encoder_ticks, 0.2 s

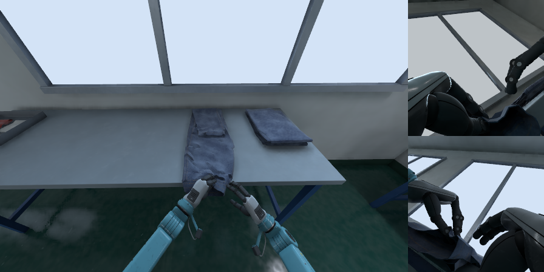R joints -4 12 -9 84 -34 49 46, 440 -115 -2, 69 63 -36, 29 21 93, 73, tips 15 3 125, 21 91 126, 4 91 125. L joints 6 6 -32 89 -18 16 23, 481 -39 28, 68 -56 -47, -38 27 -88, 0, tips 15 -39 125, 21 -50 126, 7 -50 126. Torso joints 287. Base. Head 0 40. Camera 161 0 551, 77 0 -64, 0 -100 0
2002,2190,1946,3005,1661,2601,2570,73,15,3,125,21,91,126,4,91,125,2117,2112,1680,3063,1846,2228,2314,0,15,-39,125,21,-50,126,7,-50,126,287,0,0,2048,2048,2503

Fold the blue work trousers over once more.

2042,2174,1914,2935,1709,2661,2509,70,15,5,125,21,90,126,4,90,125,2117,2105,1680,3055,1844,2232,2310,0,18,-72,110,19,-29,116,5,-39,120,286,0,0,2048,2048,2503
